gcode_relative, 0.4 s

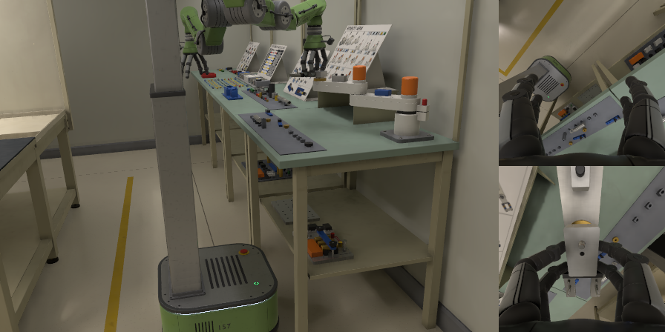R 489 190 1001, 0 0 -100, -81 -58 0, 39, tips 19 -27 146, 18 28 146, -18 28 146, -18 -27 146. L 22 539 992, 0 0 -100, 68 73 0, 126, tips 18 74 147, 18 -74 147, -18 -74 147, -18 74 147. Base. Camera -138 -1568 1196, 18 94 -30, 98 -20 -4

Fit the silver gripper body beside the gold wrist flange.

T1 G91 G1 X-0.4 Y-1.0 Z-5.8 A-0.2 B0.0 C0.5 S24.3
T1 M100 (thumb) -0.9 -4.1 2.0
T1 M100 (index) 1.0 5.5 4.5
T1 M100 (middle) 1.0 6.4 5.5
T1 M100 (ring) 1.0 -5.6 4.5
